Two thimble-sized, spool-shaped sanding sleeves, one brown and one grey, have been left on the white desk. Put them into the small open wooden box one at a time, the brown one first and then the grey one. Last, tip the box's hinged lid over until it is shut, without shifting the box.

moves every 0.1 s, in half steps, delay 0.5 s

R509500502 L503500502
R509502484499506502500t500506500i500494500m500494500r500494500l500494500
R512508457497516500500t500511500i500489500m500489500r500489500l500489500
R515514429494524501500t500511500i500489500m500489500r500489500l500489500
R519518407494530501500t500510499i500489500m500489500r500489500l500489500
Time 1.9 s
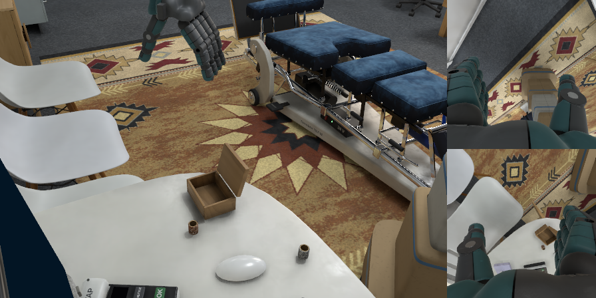C537 R473610487501600500594499467157t500404681i543593684m514593684r486593684l457593684e553535510 L701610297500600500405500533156t500597680i543407683m514407683r486407683l457407683e737572367

R520520398494534501500t500509499i500489500m500489500r500489500l500489500
R520520398493536500500t500510499i500490499m500490499r500490499l500490499 L503502502
R522520399492534501500t500510499i500490499m500490499r500490499l500490499
R524522396492534501500t500510500i500489500m500489500r500489500l500489500
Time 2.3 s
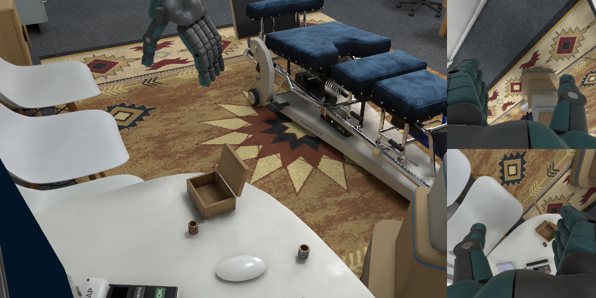C537 R474612478500600498590499457145t500413681i543583684m514583684r486583684l457583684e553538508 L701610297500600500405500533156t500597680i543407683m514407683r486407683l457407683e737571367

R523522398492534501500t500511500i500488500m500488500r500488500l500488500
R520522398492534501500t500511500i500488500m500488500r500488500l500488500
R522522399492534501500t500511500i500488500m500488500r500488500l500488500
R522522399492534501500t500511500i500488500m500488500r500488500l500488500
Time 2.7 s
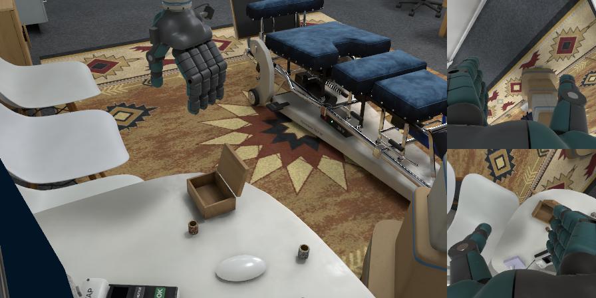C537 R478617455499600494575496434121t500424681i543570683m514570683r486570683l457570683e552546499 L701610297500600500406500533156t500597680i543407683m514407683r486407683l457407683e737572367

R521520404492534501500t500511500i500488500m500488500r500488500l500488500
R519518410494532501500t500511500i500488500m500488500r500488500l500488500
R517514426494524501500t500511500i500488500m500488500r500488500l500488500
R515510446494518501500t500511500i500488500m500488500r500488500l500488500
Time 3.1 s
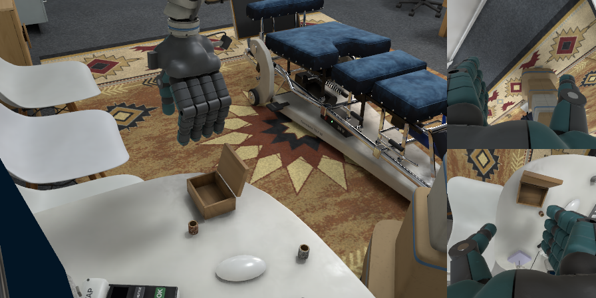C537 R481622431496599489555493417096t500435681i543556684m514556684r486556684l457556684e553555486 L701610297500600500405500533156t500597680i543407683m514407683r486407683l457407683e737572367

R510506473496510502500t500512500i500495500m500495500r500495500l500495500 L502500504
R506500492t500512500i500495500m500495500r500495500l500495500
Rt500512500i500496500m500496500r500496500l500496500
R505500504500500500500t500503499
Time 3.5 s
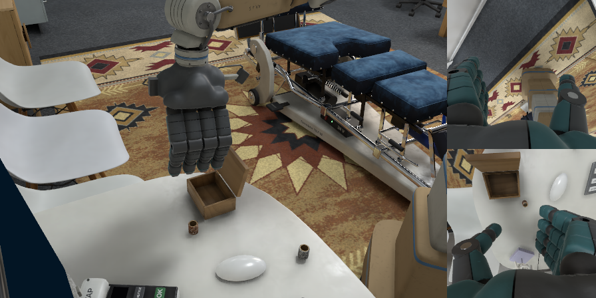C537 R484626411493599486534489407070t500446681i543542684m514542684r486542684l457542684e556560472 L701610297500600500405500533156t500597680i543407683m514407683r486407683l457407683e737572367

Rt500511497i500493499m500493499r500493499l500493499
Rt500505500i500499500m500499500r500499500l500499500
R505500504t500508498i500498499m500498499r500498499l500498499 L503506502
R505510504t500501501i500502500m500502500r500502500l500502500e500508483 L503516502e492502494
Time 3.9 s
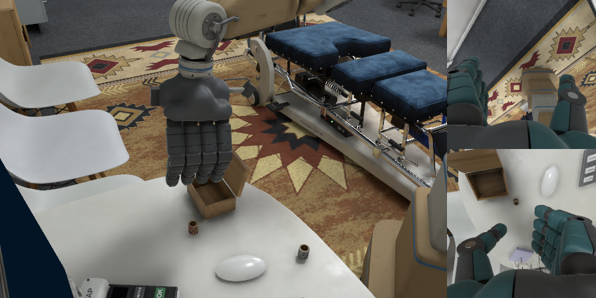C537 R485627407492599485530488405051t500458681i543534684m514534684r486534684l457534684e556561469 L701610297500600500405500533156t500597680i543407683m514407683r486407683l457407683e737572367

R506526502i500502500m500502500r500502500l500502500e500526483 L503530502e490518493
R506542502e501538481 L503544502e492530494
R503550502e503540480 L503552502e492534494
R503550502e503540480 L503552502e492534497
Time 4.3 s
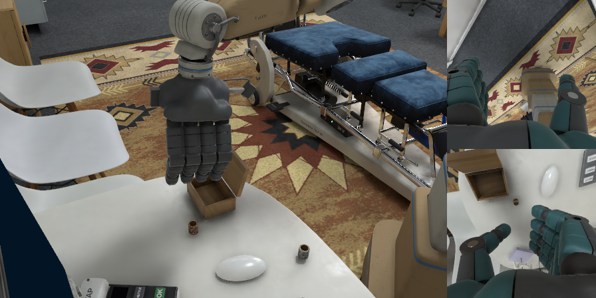C537 R485627406492599485530488405040t500465680i543530683m514530683r486530683l457530683e556561469 L701610297500600500405500533156t500597680i543407683m514407683r486407683l457407683e737572367

R505544504e501538481 L503546502e492532494
R505538504e500536483 L503540502e492530494
R505540504e500536483 L503542502e492530494
R505540504e500536483 L503542502e492530494
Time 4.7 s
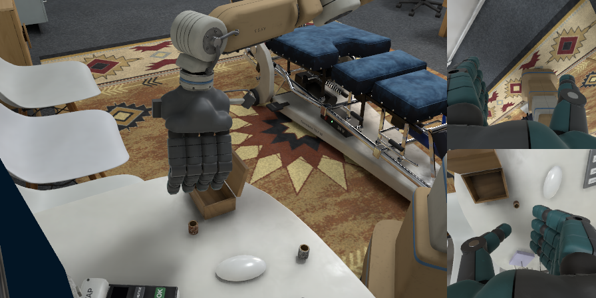C537 R485636406492599485530488405042t500465680i543532683m514532683r486532683l457532683e556569468 L701619297500600500405500533156t500597680i543407683m514407683r486407683l457407683e737580367

R505538504e500536483 L502542504e492530491
R503538502e500536483 L503540502e493530492
R503540502e500536483 L503540502e493530492
R503538502e500536483 L503540502e492530491
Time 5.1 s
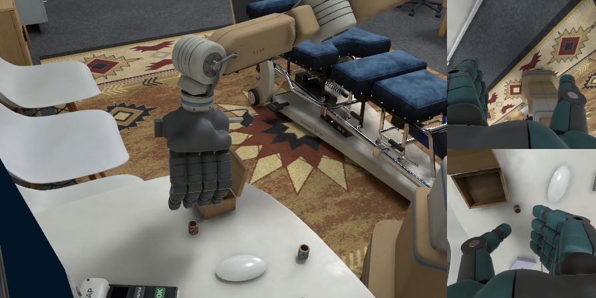C537 R485646407492599485530488405042t500464680i543532683m514532683r486532683l457532683e556578469 L701629297500600500406500533156t500597680i543407683m514407683r486407683l457407683e737590367

R503528502e498534486 L502532501e493526490
R505516504e498524489 L502520501e491516488
hold
hold
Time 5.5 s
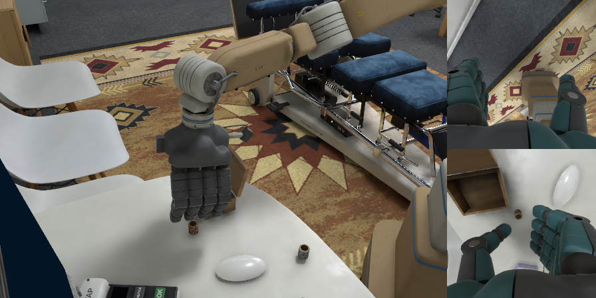C537 R485655407492599485530488405042t500464680i543532683m514532683r486532683l457532683e556588469 L701638297500600500405500533156t500597680i543407683m514407683r486407683l457407683e737600367

L503502502
R504502501
hold
R503508502
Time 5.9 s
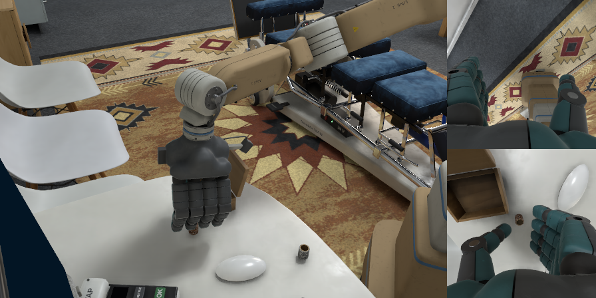C537 R485659407492599485530488405042t500464680i543532683m514532683r486532683l457532683e555593470 L701642297500600500405500533156t500597680i543407683m514407683r486407683l457407683e737606366

R504524505
R504536505t500505500i500496500m500496500r500496500l500496500
R505536504
R506528502t500505500i500496500m500496500r500496500l500496500
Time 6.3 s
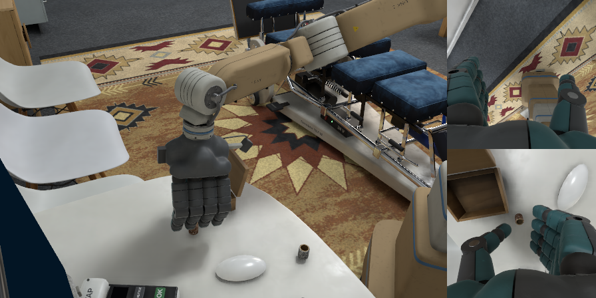C537 R485659406492599485530488405042t500464680i543532683m514532683r486532683l457532683e555593469 L701642297500600500405500533156t500597680i543407683m514407683r486407683l457407683e737606366

R505514504t500505500i500496500m500496500r500496500l500496500
R505504504t500505500i500496500m500496500r500496500l500496500
Rt500505500i500496500m500496500r500496500l500496500
R503502502t500505500i500496500m500496500r500496500l500496500
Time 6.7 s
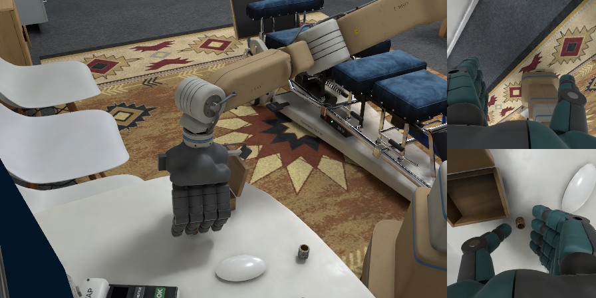C537 R485666407493599485530488405037t500467680i543529683m514529683r486529683l457529683e557595468 L701642297500600500405500533156t500597680i543407683m514407683r486407683l457407683e737606366

Rt500505500i500496500m500496500r500496500l500496500
R504502501t500505500i500496500m500496500r500496500l500496500
Rt500505500i500496500m500496500r500496500l500496500
Rt500505500i500496500m500496500r500496500l500496500
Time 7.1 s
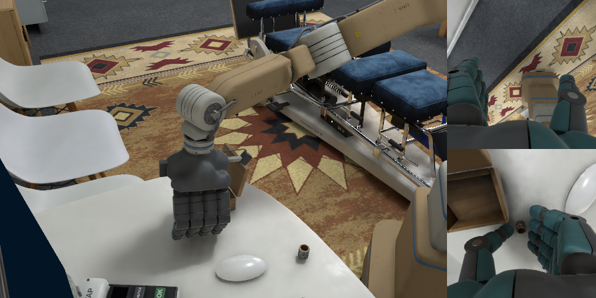C537 R485668407492599485530488405027t500472680i543525683m514525683r486525683l457525683e557596467 L701642297500600500405500533156t500597680i543407683m514407683r486407683l457407683e737606366

Rt500505500i500496500m500496500r500496500l500496500
Rt500501500i500496500m500496500r500501500l500496500
Rt500499500i500496500m500496500l500496500
Ri500495500m500495500r500502500l500495500
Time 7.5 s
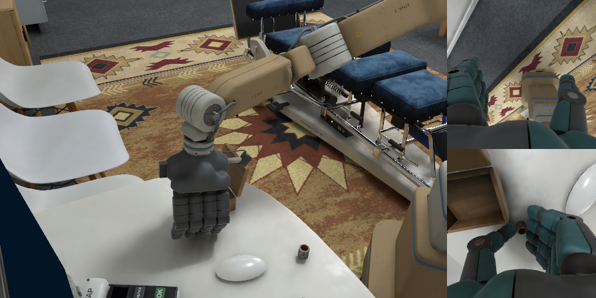C537 R485668407492599485530488405018t500477680i543520683m514520683r486520683l457520683e557596467 L701643297500600500405500533156t500597680i543407683m514407683r486407683l457407683e737606366

R506498505
R508498506i500495500m500495500l500495500
Ri500495500m500495500l500495500
Ri500495500m500495500l500495500
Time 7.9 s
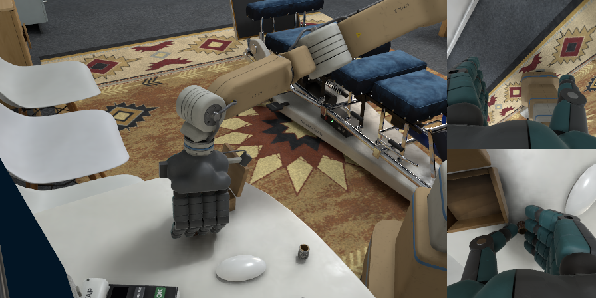C537 R485668407492599485530488405014t500478681i543518683m514518683r486518683l457518683e557596467 L701642297500600500405500533156t500597680i543407683m514407683r486407683l457407683e737606366

Ri500494500m500499500l500494500
hold
R505484504496502499500l500494500
R506460509492506497500i500494499
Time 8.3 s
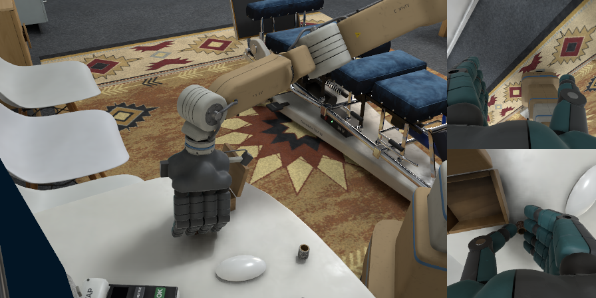C537 R486668407492599485530488405013t500477681i543515684m514515684r486515684l457515684e557597468 L701642297500600500405500533156t500597680i543407683m514407683r486407683l457407683e737606366

R509442529488512493500
R516434546479518487500
R523444564475520484500
R531462572473520483500t500503499i500498499m500498499r500498499l500498499
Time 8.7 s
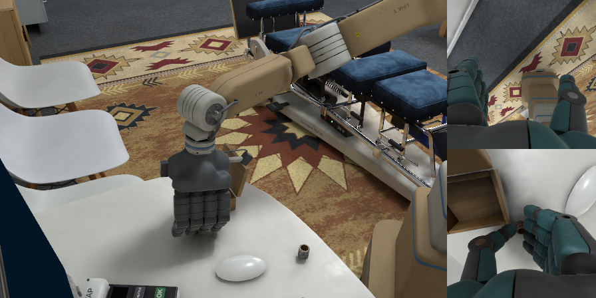C537 R486667407493598484529487405013t500476681i543515684m514515684r486515684l457515684e557596469 L701643297500600500406500533156t500597680i543407683m514407683r486407683l457407683e737606366

R533486564476518485500t500506498i500497499m500497499r500497499l500497499
R527506545484514488500t500509496i500496498m500496498r500496498l500496498
R517512525490508493500t500511496i500495498m500495498r500495498l500495498
R507506510
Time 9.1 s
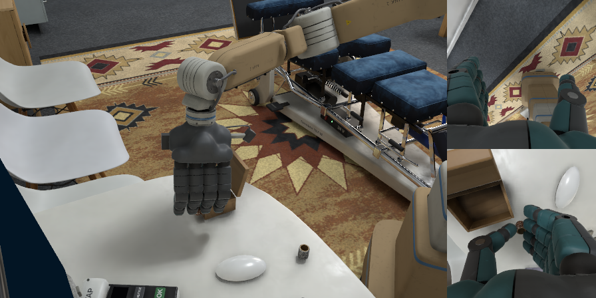C537 R489654415497596472516473405013t500476681i543515684m514515684r486515684l457515684e553589490 L701642297500600500406500533156t500597680i543407683m514407683r486407683l457407683e737606366

hold
R504498505500500497500 L503500502
R505498504
R503500502500500500500
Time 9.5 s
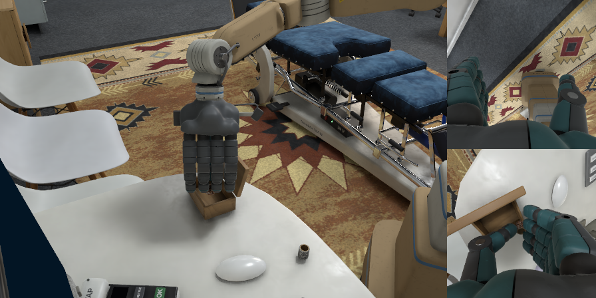C537 R494654425501592460504460409011t500477680i543514683m514514683r486514683l457514683e554580507 L701642297500600500405500533156t500597680i543407683m514407683r486407683l457407683e737605366

R503510502
R505524504
R505532504
R505530504t500509497
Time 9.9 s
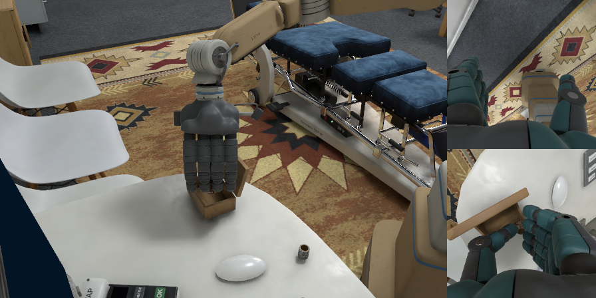C537 R494654425502591459503459409011t500477680i543514683m514514683r486514683l457514683e554580508 L701642297500600500406500533156t500597680i543407683m514407683r486407683l457407683e737605366

R505520504t500504498i500498499m500498499r500498499l500498499
R503510502t500499500i500501500m500501500r500501500l500501500
hold
Rt500499500i500502500m500502500r500502500l500502500
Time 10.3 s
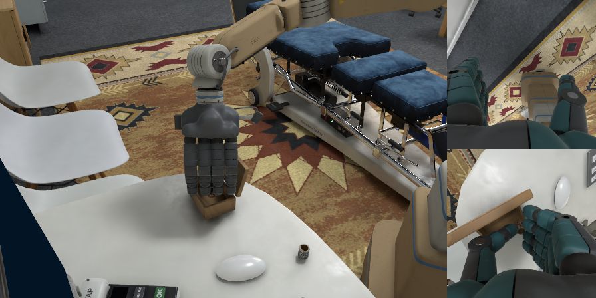C537 R494658425502591459503459409011t500477680i543514683m514514683r486514683l457514683e555584507 L701642297500600500405500533156t500597680i543407683m514407683r486407683l457407683e737606366

Rt500498500i500502500m500502500r500502500l500502500
Rt500497500i500503500m500503500r500504500l500503500
Rt500494500i500508500m500508500r500509500l500508500
R504492498t500495500
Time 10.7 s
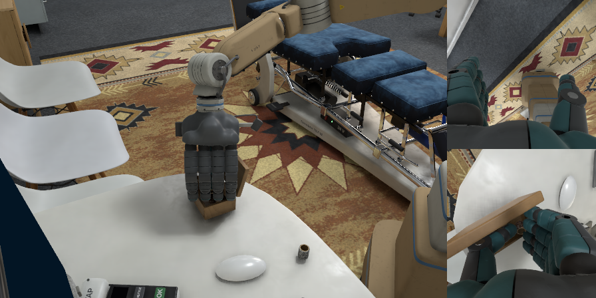C537 R494661425502591459503459409013t500476680i543515684m514515684r486515684l457515684e555586506 L701642297500600500405500533156t500597680i543407683m514407683r486407683l457407683e737605366

R508472486504498501500t500498500r500505500
R518456469510498503500t500499500i500504500m500504500r500504500l500504500
R534456443518498503500t500498500i500505500m500505500r500505500l500505500
R553464425523496502500
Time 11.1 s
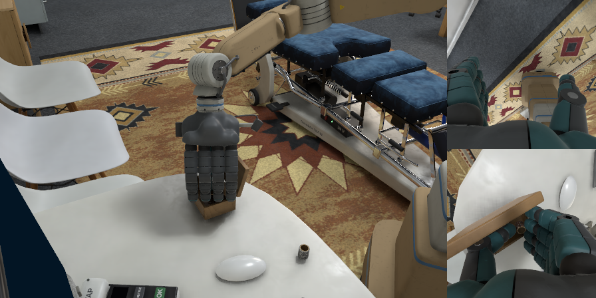C537 R494661425502591459503459409020t500473680i543519684m514519684r486519684l457519684e555586506 L701642297500600500405500533156t500597680i543407683m514407683r486407683l457407683e737605366

R568476418526494502500t500494500i500507500m500507500r500507500l500507500
R579488426526496502500
R589498436522498501500
R593506447514498501500
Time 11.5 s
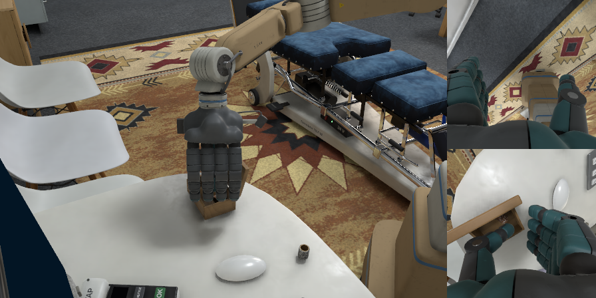C537 R498654418501594466504466406029t500470680i543526684m514526684r486526684l457526684e554585502 L701642297500600500405500533156t500597680i543407683m514407683r486407683l457407683e737605366

R596514457507498500500 L502500504
R596520464
R591526470
R581528478
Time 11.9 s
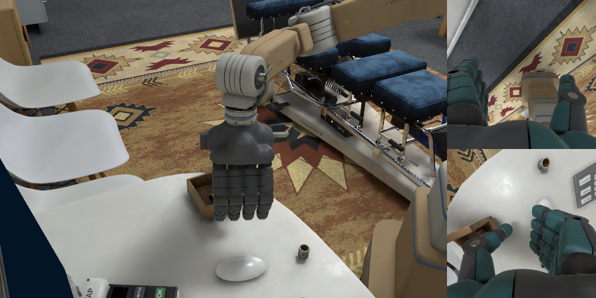C537 R514651402501599484507484401041t500466681i543532684m514532684r486532684l457532684e556596484 L701643296500600500406500533156t500597680i543407683m514407683r486407683l457407683e737606366

R561524488
R540518497
R520512500
R506504502
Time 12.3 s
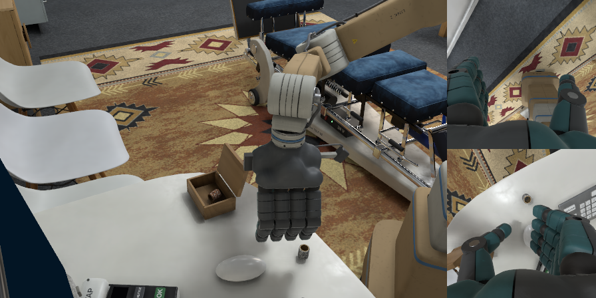C537 R534655393500599488508488401042t500465681i543532684m514532684r486532684l457532684e562607478 L701642297500600500405500533156t500597680i543407683m514407683r486407683l457407683e737606366

hold
hold
hold
hold
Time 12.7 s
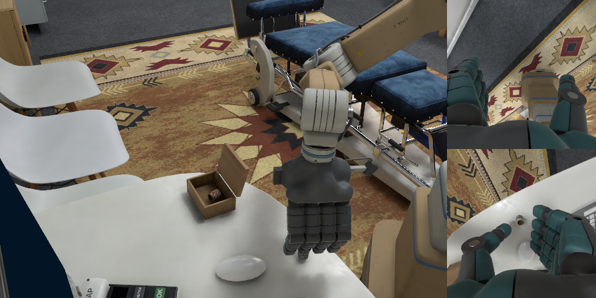C537 R544659391501599488508488401042t500465681i543532684m514532684r486532684l457532684e566613477 L701642297500600500405500533156t500597680i543407683m514407683r486407683l457407683e736606366

R502500501
R500502500
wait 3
R502516501
R502532501t500503500i500496500m500496500r500496500l500496500
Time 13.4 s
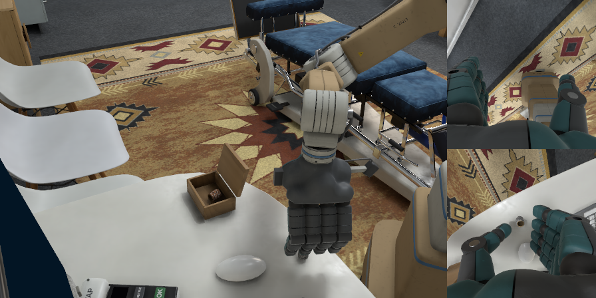C537 R544659391501599488508488401042t500465681i543532684m514532684r486532684l457532684e566613477 L701642297500600500405500533156t500597680i543407683m514407683r486407683l457407683e737606366

R502536501t500505500i500494500m500494500r500494500l500494500 L503502502
R503528500t500505500
R503518500t500505500i500494500m500494500r500494500l500494500
Rt500505500i500494500m500494500r500494500l500494500
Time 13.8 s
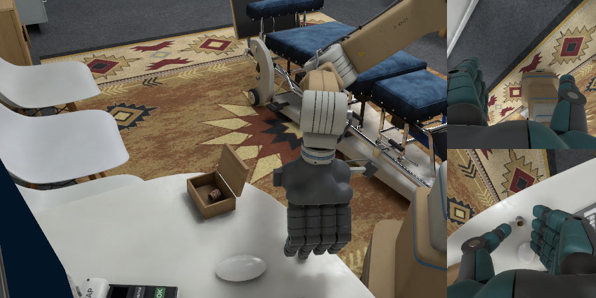C537 R543661391501599488508488401042t500465681i543532684m514532684r486532684l457532684e566614477 L701642297500600500405500533156t500597680i543407683m514407683r486407683l457407683e737606366

R503502502t500505500i500494500m500494500r500494500l500494500
R503502502t500505500i500494500m500494500r500494500l500494500
R502504501t500505500i500494500m500494500r500494500l500494500
Rt500505500i500494500m500494500r500494500l500494500
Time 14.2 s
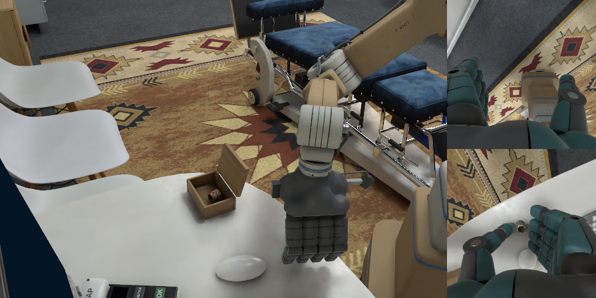C537 R543667390501599488508488401032t500469681i543526684m514526684r486526684l457526684e569617476 L701643297500600500405500533156t500597680i543407683m514407683r486407683l457407683e737606366

Rt500505500i500494500m500494500r500494500l500494500
Rt500505500i500494500m500494500r500494500l500494500
Rt500500499i500494500m500494500r500500499l500494500
Rt500500499i500494499m500499499r500501499l500494499
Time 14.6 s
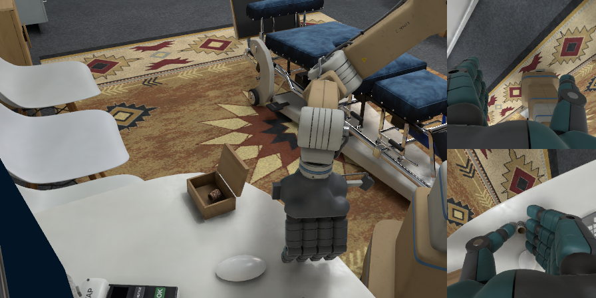C537 R543668390501599488508488401019t500474680i543519684m514519684r486519684l457519684e569617477 L701642297500600500405500533156t500597680i543407683m514407683r486407683l457407683e737606366

R500498503t500504499i500498499m500498499r500498499l500498499
R488478506t500508498i500497499m500498499r500498499l500497499
R473456510t500512497i500496499m500497499r500497499l500496499
R446444520t500512496i500496498m500496498r500496498l500496498
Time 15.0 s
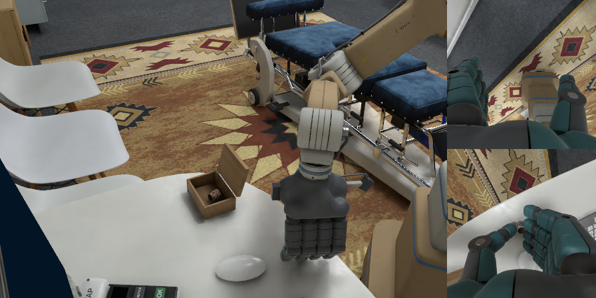C537 R543668390501599488508488401012t500476681i543514684m514514684r486514684l457514684e569617476 L701642297500600500405500533156t500597680i543407683m514407683r486407683l457407683e737606366

R426444530500502500500
R416450537500508500500
R414460543500512500500t500510497
R415468552499514502500
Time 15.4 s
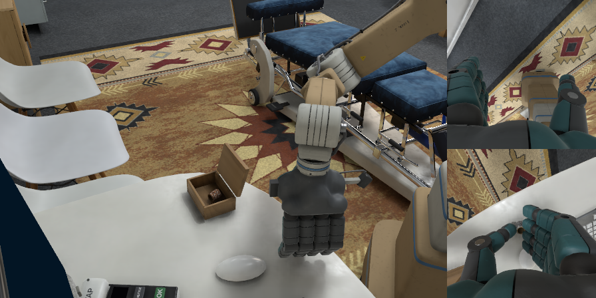C537 R540663391501599488508488401011t500477681i543513684m514513684r486513684l457513684e566613477 L701643297500600500405500533156t500597680i543407683m514407683r486407683l457407683e737606366

R415474559499516502500
R418482564499516502500
R423490568499516502500
R433500567499516502500
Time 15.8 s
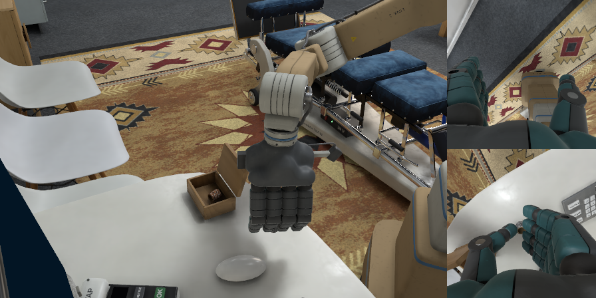C537 R522652399501599488503488401010t500478680i543513684m514513684r486513684l457513684e557600481 L701642297500600500405500533156t500597680i543407683m514407683r486407683l457407683e737606366

R444510566499514502500
R465520551499510502500
R482522534500506503500
R495514516500504503500
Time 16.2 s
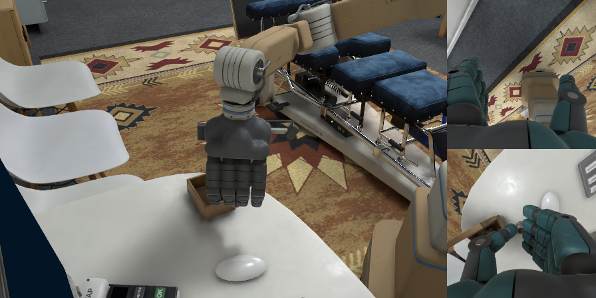C537 R503648412500599487491487401010t500477680i543513683m514513683r486513684l457513683e553589488 L701642297500600500405500533156t500597680i543407683m514407683r486407683l457407683e737606366

R501506506
hold
hold
hold
